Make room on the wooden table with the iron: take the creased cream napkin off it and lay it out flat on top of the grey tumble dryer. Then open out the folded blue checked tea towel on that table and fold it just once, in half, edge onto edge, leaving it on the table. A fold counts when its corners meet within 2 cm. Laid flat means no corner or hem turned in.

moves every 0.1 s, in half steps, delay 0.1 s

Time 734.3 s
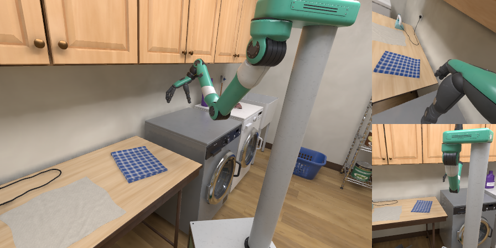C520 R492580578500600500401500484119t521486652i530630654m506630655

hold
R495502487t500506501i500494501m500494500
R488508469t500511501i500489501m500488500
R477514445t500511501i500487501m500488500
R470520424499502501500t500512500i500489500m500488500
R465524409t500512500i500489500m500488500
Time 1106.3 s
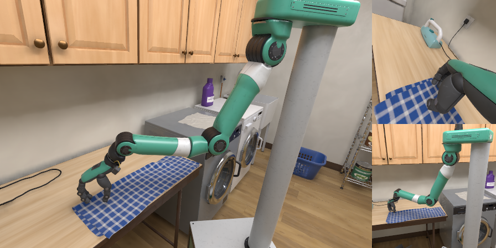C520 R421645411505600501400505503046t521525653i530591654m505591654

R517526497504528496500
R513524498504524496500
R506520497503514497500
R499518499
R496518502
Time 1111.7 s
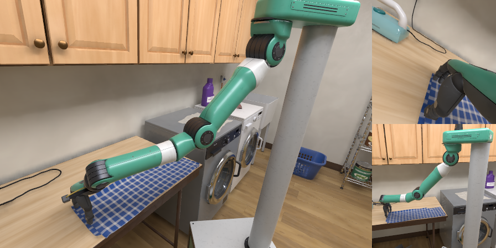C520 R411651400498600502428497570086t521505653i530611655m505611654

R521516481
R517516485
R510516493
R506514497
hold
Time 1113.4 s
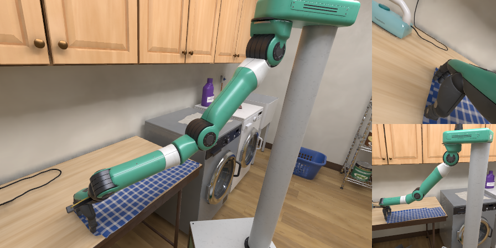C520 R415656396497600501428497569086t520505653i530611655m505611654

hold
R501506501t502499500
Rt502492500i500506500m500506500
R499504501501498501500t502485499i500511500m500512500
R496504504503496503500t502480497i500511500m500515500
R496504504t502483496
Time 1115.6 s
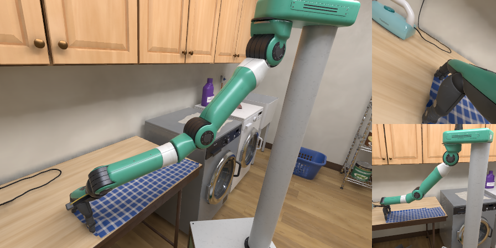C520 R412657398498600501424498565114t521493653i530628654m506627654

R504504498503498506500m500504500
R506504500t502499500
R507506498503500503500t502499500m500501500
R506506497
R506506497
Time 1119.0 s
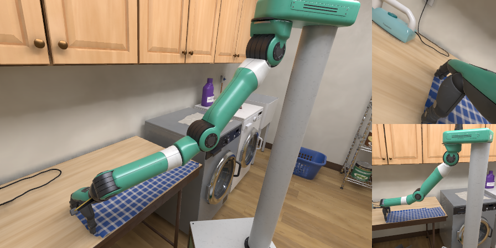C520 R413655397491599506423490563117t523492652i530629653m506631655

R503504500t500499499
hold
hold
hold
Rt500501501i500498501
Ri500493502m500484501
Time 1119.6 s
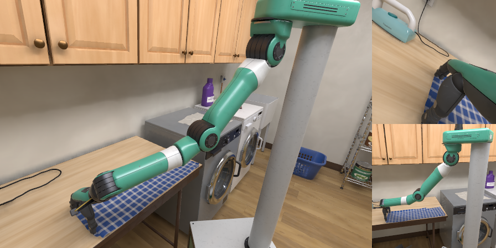C520 R413655397491599506423490563118t522491651i530629653m506631655

Ri501483504m499483501
Ri501483504m499483501
Ri500483503m500484500
Ri500488501m500485499
Ri500494500m500485499
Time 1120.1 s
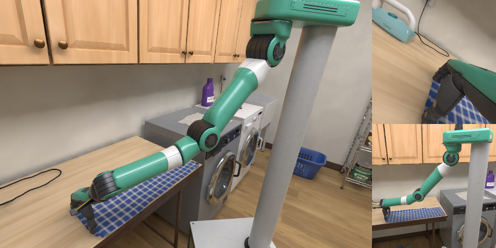C520 R413655397491599506423490563094t522492652i530608658m505607656

Ri500496500m500487500
Ri500495500m500489500
hold
Ri500497499
Ri500498499
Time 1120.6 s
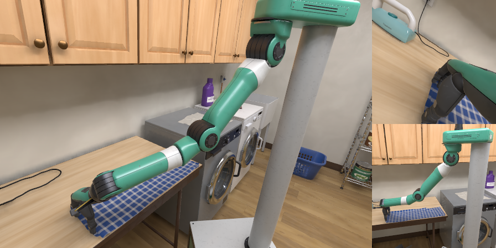C520 R413655397491599506423490563081t522492652i530599658m505589655

Ri500497499
Ri499508498
Ri499517499
Ri499517499
Ri500513499
Ri500510499
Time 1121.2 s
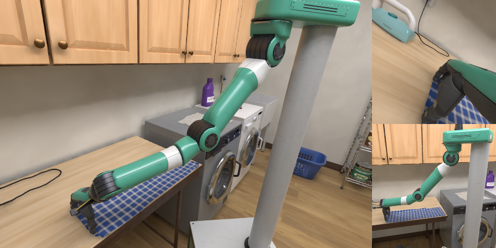C520 R413655397491599506423490563088t522492652i529614656m505589655

Ri500508499
Ri500507499
Ri501507499
Ri501507499
Ri501507498
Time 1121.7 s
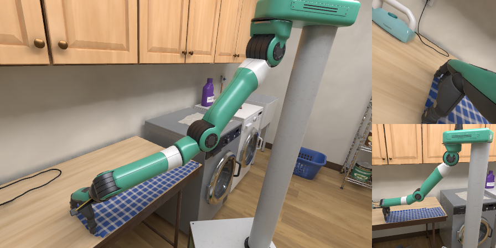C520 R413655397491599506423490563095t522492652i530627654m505589655

Ri500505498
hold
hold
R501506501500500500500
R500510503497498497500
R500512503496498496500
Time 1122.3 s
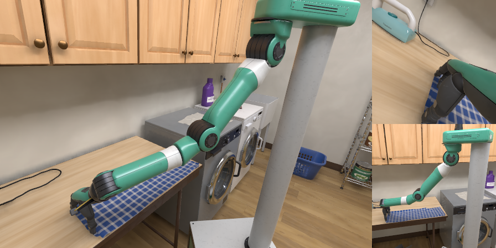C520 R413656397493600504422492563096t522492652i530630653m505589655

R501512501496500496500
R503510503
R503508503
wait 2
Rm501512500
hold
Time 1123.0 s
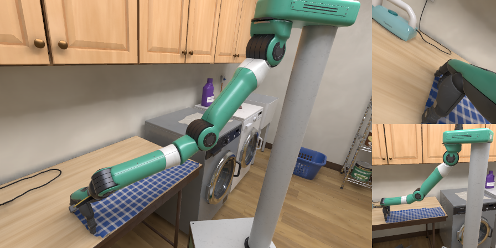C520 R413656397495600502422495563096t522493652i530630653m505589655

Rm500512500
Rm500513500
hold
hold
hold
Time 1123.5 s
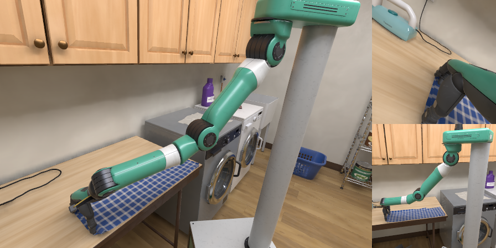C520 R413656397495600501422495563106t522493652i530630653m506608655

hold
hold
R504496501
R504484501
R501476501503498500500
R500470506501492499500
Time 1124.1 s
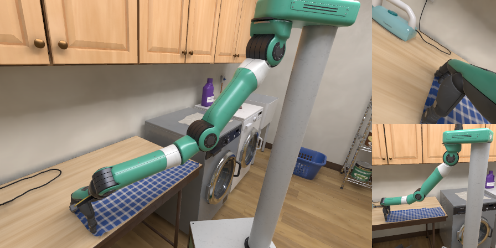C520 R413654397495600502422495563107t522493653i530630653m506610655

R500476508500488500500
R500490506500492500500
R500498500
hold
R500500500t500501501i500499500m500511500
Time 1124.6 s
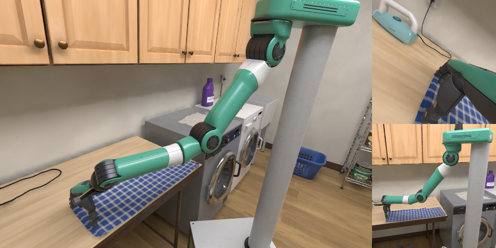C520 R413650398496600502418495558107t522493653i530630653m506610655

R500496503500494500500t499497500i500496501m500517500
R502492507500488500500t499494499i500501500m500518500
R503488511499480499500
R500484514500472497500t500496499
R503484517501470499500
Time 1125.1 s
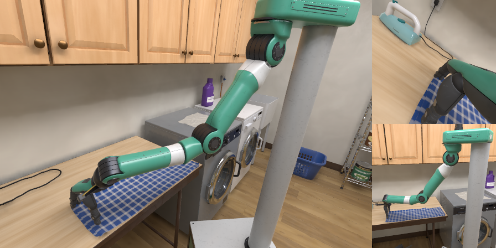C520 R414648400496600501412496547119t521487652i530627654m506629655

R503482517500468500500
R505482518499468499500
R503482517500468497500
R503484517500470497500
R503482517499470499500
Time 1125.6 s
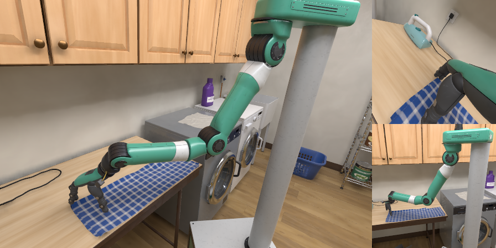C520 R415643404497600501402497518119t522486652i530628654m506630655

R505484518500468497500
R503482517500468497500
R503482517500470497500
R503484517500470497500
R502488513499474499500
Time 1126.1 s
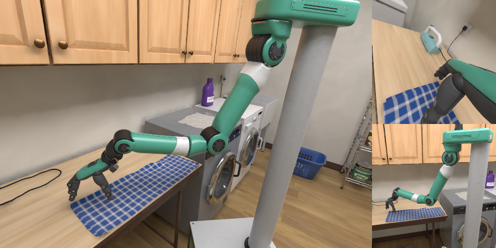C520 R416638409499600500401499488119t522486652i530628654m506630655

R502490510499482499500
R502494507500490500500
hold
hold
hold
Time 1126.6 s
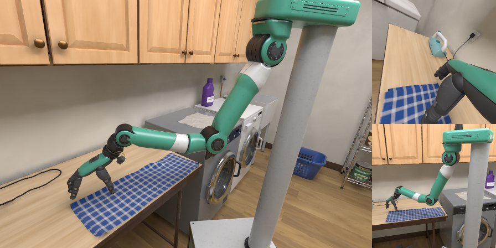C520 R417637411499600500403499476119t522486652i530628654m506630655

hold
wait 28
R509500517501498499500
R521500536501496499500
R534500557499494499500
R545500575499492499500
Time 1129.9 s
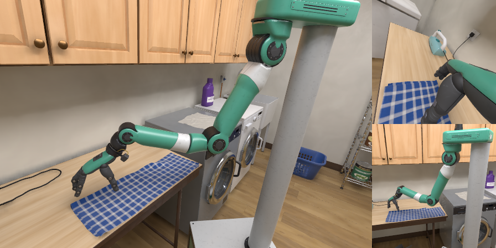C520 R421637418500600500404500473119t522486652i530628654m506630655

R548500584500490500500
R549502585500490500500
R551502586501490499500
R551500586501490499500
R551500586501490499500
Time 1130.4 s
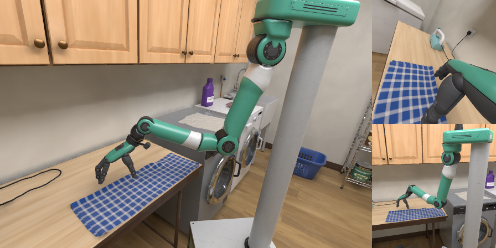C520 R435636442499600500407499464119t522486652i530628654m506630655

R551502586500490497500
R553502583500490497500
R556502583501490499500
R560502582501488499500
R562504580501488499500
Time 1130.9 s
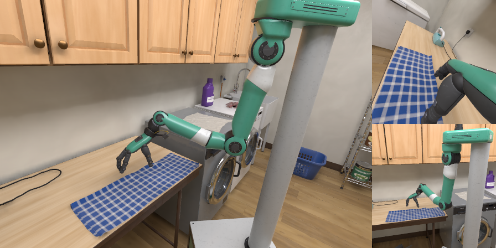C520 R451637465499600499411499454119t522486652i530628654m506630655

R564504577501488499500
R567506574503486497500
R567506574503486497500
R567506574500486497500
R567504574500486497500
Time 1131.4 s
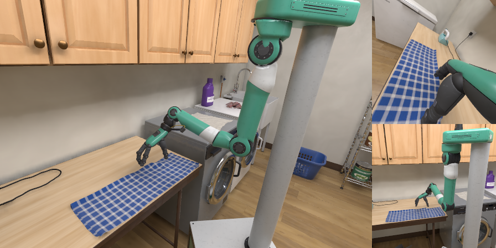C520 R470638485499600499418499443119t522486652i530628654m506630655

R564504575503488497500
R563504573503488497500
R558504566501488496500
R545504551501492496500
R531504534500494497500
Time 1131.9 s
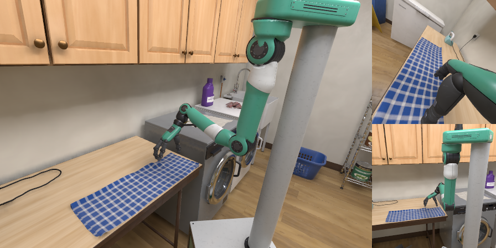C520 R487639503499600500425499434119t522486652i530628654m506630655

R516502518
hold
hold
hold
hold
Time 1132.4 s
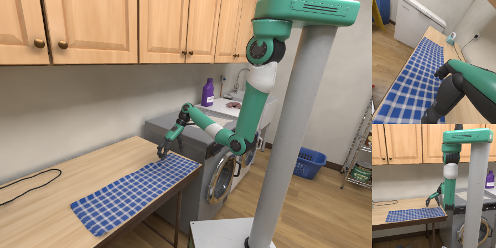C520 R489639505500600500426500433119t522486652i530628654m506630655

hold
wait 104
R486490492500502500500
R470478480500506500500
R454466467500510500500
R442458459500512500500
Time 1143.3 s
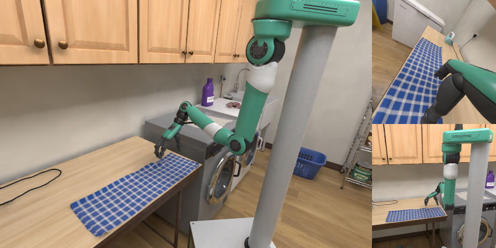C520 R482635501500600500423500437119t522486652i530628654m506630655

R435452455501512501500
R432450452500514503500
R434452451499514501500
R434452451499514501500
R434450454499514501500
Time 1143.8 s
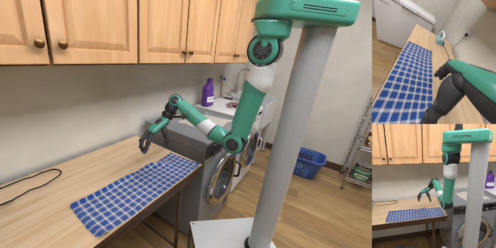C520 R464621488501600500415501447119t522486652i530628654m506630655

R434450454499514501500
R435454455499514501500
R441456458499512501500
R454466467499510501500
R470478477500506503500
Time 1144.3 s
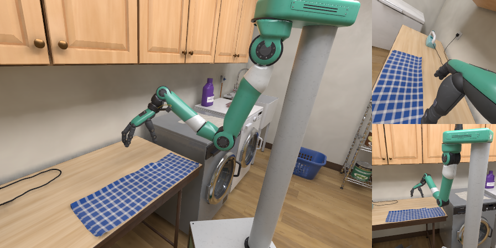C520 R447609477501600500409501458119t522486652i530628654m506630655

R484488488
hold
hold
hold
hold
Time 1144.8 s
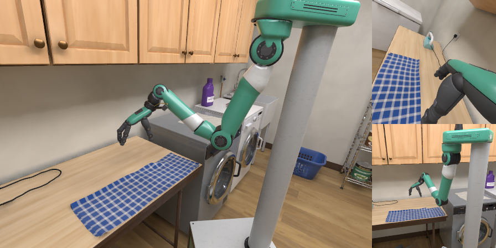C520 R445608475500600500409500459119t522486652i530628654m506630655

hold
hold
hold
hold
hold
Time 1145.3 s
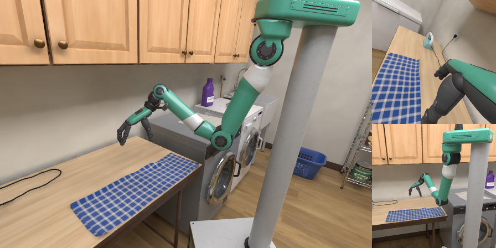C520 R445608475500600500409500459119t522486652i530628654m506630655

hold
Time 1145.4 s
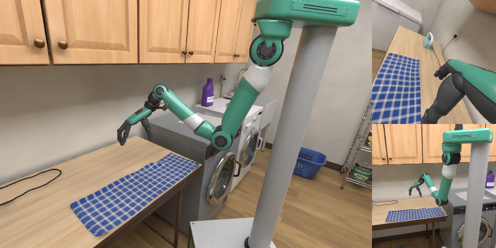C520 R445608475500600500409500459119t522486652i530628654m506630655

hold
hold
hold
hold
hold
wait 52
done
